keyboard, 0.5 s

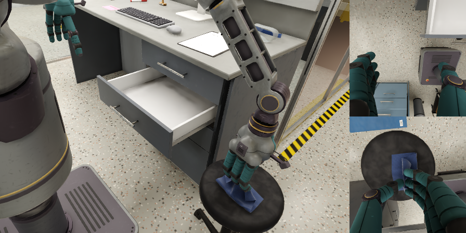R 283 691 562, -5 100 -2, -80 -5 -60, 0, tips 0 -27 230, 37 0 233, 0 2 233, -37 2 233. L -505 444 1163, 0 100 0, 67 0 -74, 202, tips 0 120 232, 37 -117 234, 0 -117 234, -37 -117 234. Camera 1324, 3 60 80, 100 -6 0

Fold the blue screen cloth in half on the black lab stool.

R> d10 f20 w7 k2 j2 x1 L> a1
